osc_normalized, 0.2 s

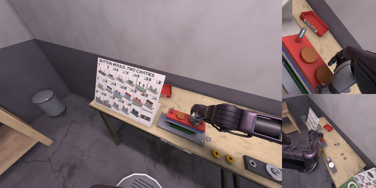R 462 -82 125, 0 0 -100, 96 29 0, 32, tips 13 8 105, 13 70 105, 5 37 62, -8 34 55, -18 33 50. Base. Camera 124 32 562, 63 30 -72, 43 -90 0

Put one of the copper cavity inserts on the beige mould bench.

[-0.004, -0.002, -0.022, 0.000, 0.000, 0.000, 0.21, 0.003, -0.002, 0.000, 0.003, -0.005, 0.000, 0.000, -0.005, 0.003, 0.000, -0.005, 0.003, 0.000, 0.000, 0.000, 0.000, 0.000, 0.000]
